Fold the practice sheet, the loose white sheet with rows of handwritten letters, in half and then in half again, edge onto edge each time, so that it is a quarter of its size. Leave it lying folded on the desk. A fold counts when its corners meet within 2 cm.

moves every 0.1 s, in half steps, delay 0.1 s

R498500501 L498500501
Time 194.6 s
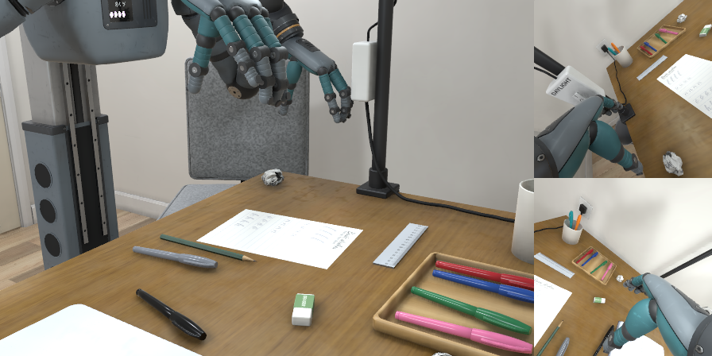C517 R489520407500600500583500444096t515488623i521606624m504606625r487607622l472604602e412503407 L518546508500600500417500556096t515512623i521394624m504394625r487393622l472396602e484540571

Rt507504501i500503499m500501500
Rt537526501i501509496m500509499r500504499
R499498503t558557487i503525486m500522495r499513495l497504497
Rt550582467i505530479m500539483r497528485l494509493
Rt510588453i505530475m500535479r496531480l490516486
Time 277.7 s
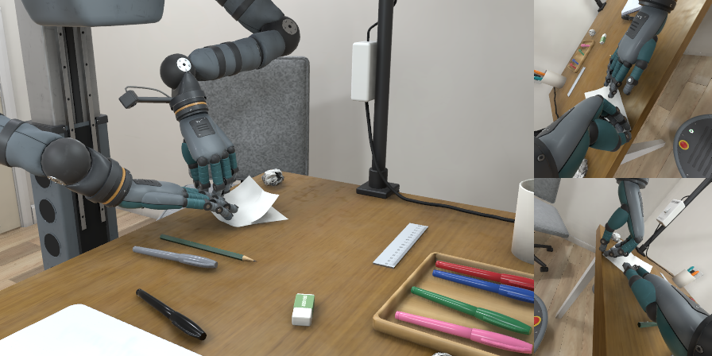C517 R462588457522597513583474549023t555604574i527644596m502640614r483645597l460623585e372523446 L469578489500599516448487584002t515463625i520448624m504444625r487443621l473441610e505515548

R508512512500504500500m501509492
R503516505500502500500m502508493 Li500495502
R501518502m502507492 Li500494502
R499516503m501504495 Li500493502
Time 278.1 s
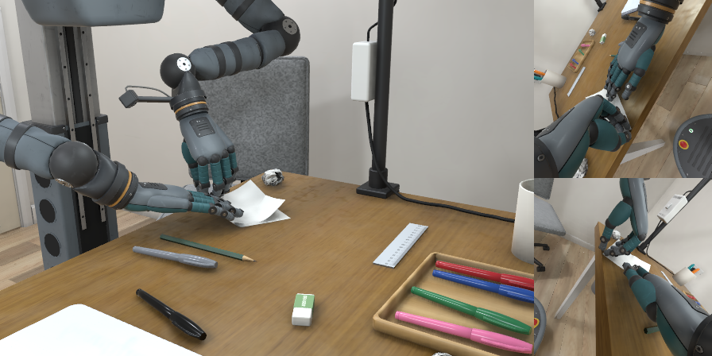C517 R463590459523597513584474547028t555604574i527644596m503649607r483645597l460623585e373525448 L469578490500599516448486584002t515463625i521447624m504444625r487443621l473441610e505515548

R498516501
R498514501 Li501492503
R499512503r499499501
R499510503i500499501 Li501491503
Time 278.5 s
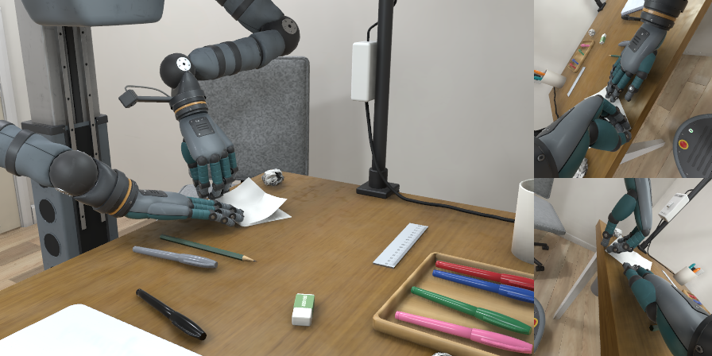C517 R463593459524596513584473547031t555604574i527644596m504655599r483646596l460623585e374526449 L469578490500599516448486584003t515463625i521446624m504444625r487443621l473441610e505515548

Rm501497504r499498502
R496508502i500498502 Li501490503
Rm501496505r499497502
Rm501495506 Li501489503
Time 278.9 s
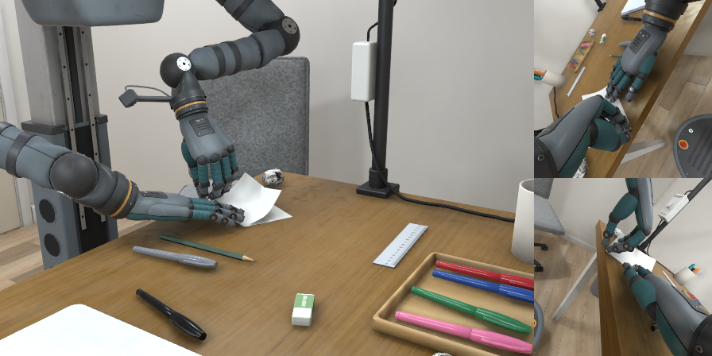C517 R464593459525596513584472547031t555604574i527644595m504656599r483646596l460623585e375526449 L469578490500599516448486584003t515463625i521447625m504444625r487443621l473441610e505514548

Ri500498503r499497503 Li501488502
Rm501495507 L500502500
Ri500497503m501494507r500498503 L500492500
Rm501494507 L503482501i501489503
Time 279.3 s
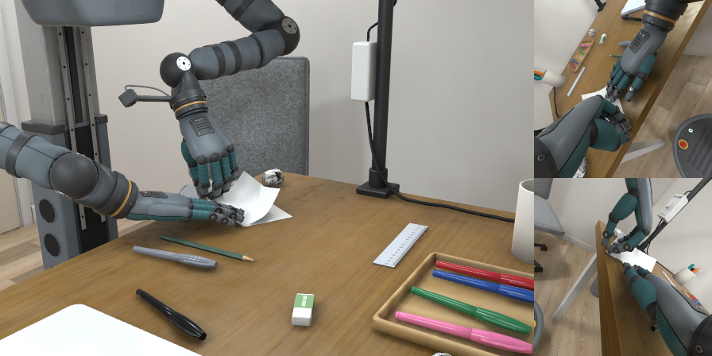C517 R464593459525596513584472547031t555604574i527644596m504656600r482645597l460623585e375526450 L469577490500599516448486584005t515463625i521442625m504444625r487443621l473441610e505514548

L503476501i500498501
Rm501493507 L501472502i499507499
L498472501i499509498
Rm501493508 L498476501
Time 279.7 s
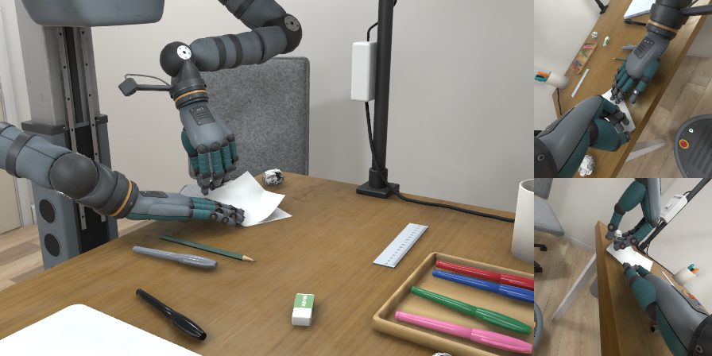C517 R464593459525596513584471547030t555604574i527643597m505655600r482644598l460623585e374526450 L469572490500599516448486584007t515463625i521439627m504444625r487443621l473441610e506513548

L500486500i500503499
Rm500492508
Rm500492508r500499502
hold
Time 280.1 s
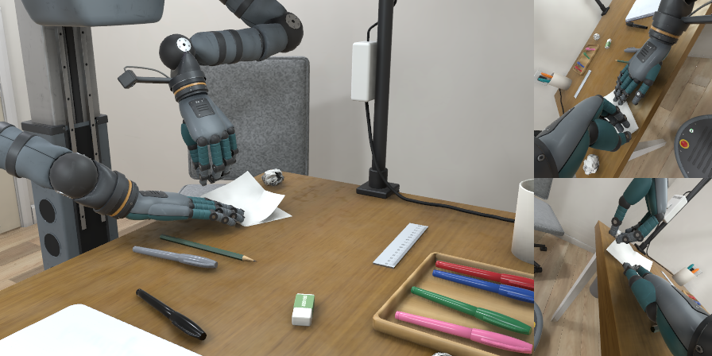C517 R464593459525596513584471547030t555604574i527643597m505655600r482644598l460623585e374526450 L469570490500599516448486584004t515463625i521443625m504444625r487443621l473441610e506513548

Ri500499502m500492509
hold
Rm500491509r500499501 L498500501
Rm500491510r500499500
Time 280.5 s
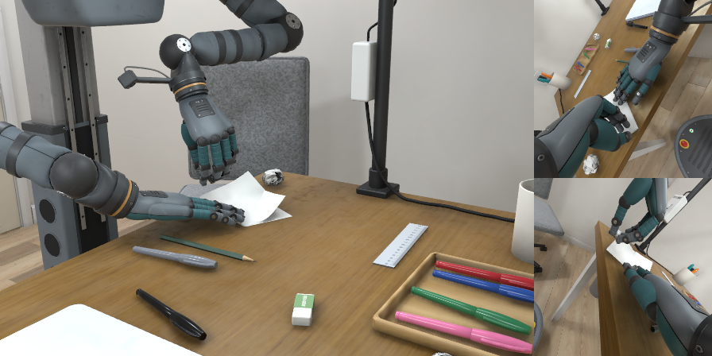C517 R464593459525596513584471547030t555604574i527643597m504655601r482645598l460623585e374526450 L469570490500599516448486584004t515463625i521443625m504444625r487443621l473441610e506513548

L498500501
Ri500499501
Rm501490510 L498500501
hold
L500492504495500498500t500506500i500494500m500494500r500495500l500494500
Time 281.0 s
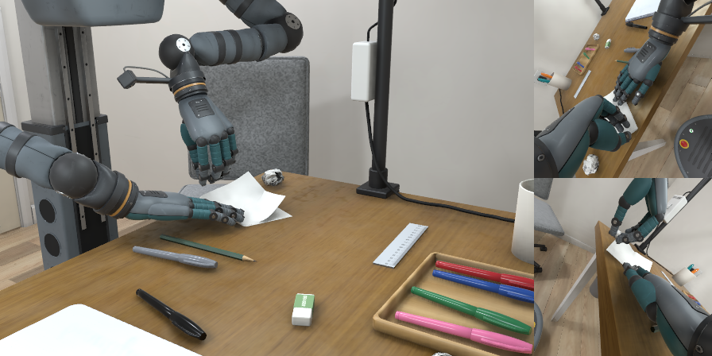C517 R464593459525596513584471547030t555604574i527643597m504654601r482644598l460623585e374526450 L469570490500599516448486584004t515463625i521443625m504444625r487443621l473441610e506513548

L501482506487500495500t500512500i500489500m500488500r500491500l501493500
L502474510482500495500t500516500i500484500m500485500r500485500l500488500e508490523
R489510501496498506500i500499500m500489510r500501500 L501472513480500494500t500518500i500482500m500484500r500483500l499483500
R487510500496496506500 L501472513479500492500t500518500i500482500m500483500r500481500l500484500
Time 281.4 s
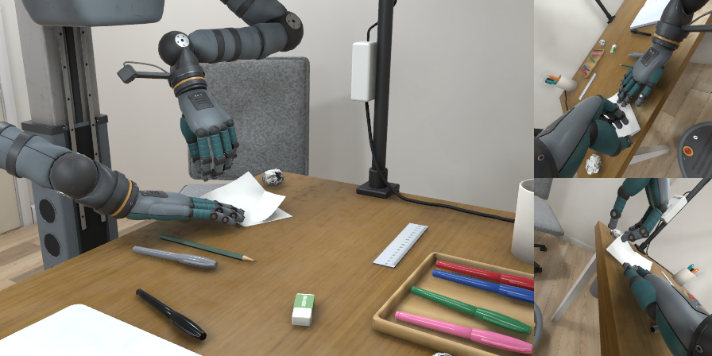C517 R464593459525596514584471547030t555604574i527643597m504654601r482644598l460623585e374526450 L470567490502599510447493585020t515470625i521436625m504435625r487436621l473435610e507512551

R485510501m501489511 L500476513479500492500l501489499
R486510502499496507500 L500478513477500493500i500494500m500493500l501494499
R486510502i500500501r500500499 L501480513476500491500l500495500
R486510502496494506500r500501499 L501486513476500491500l499497500
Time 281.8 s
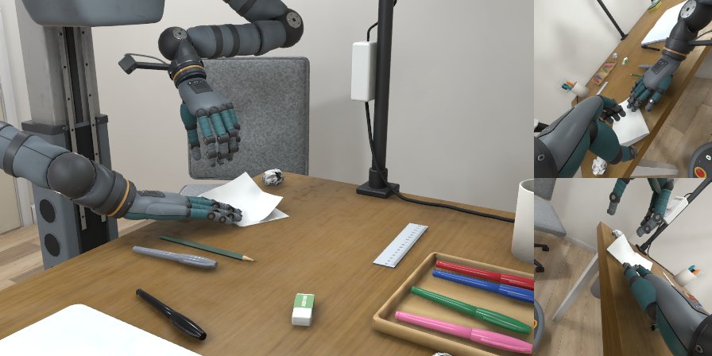C517 R463593459525596514583471548030t555604574i527643597m503654601r482645597l460623585e374525449 L470561492508599491448512584059t515490625i521416625m504416625r487415622l473417609e507511558

R483510501496494506500r500499500 L501494513475500490500l500498500
R484508503498494505500m503488512r500499501 L499500512477500489500e490500525
R484508503498494505500 L497502512476500487500
R484510503496494506500 L495502513476500487500
